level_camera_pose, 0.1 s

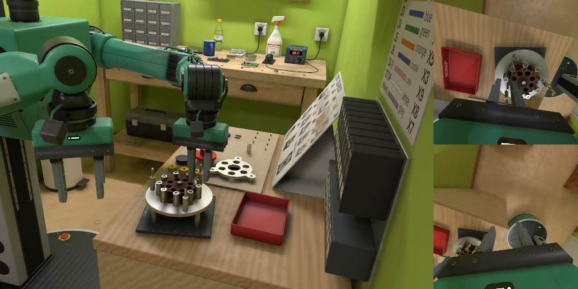R -203 321 501, 0 100 0, -96 0 -28, 46. L -16 384 696, 1 100 0, -97 1 23, 22. Camera 503, 2 41 91, 100 -6 0
R449580375500600500404500472046 L496596424501600500403501523022

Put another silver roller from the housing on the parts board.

L496597424
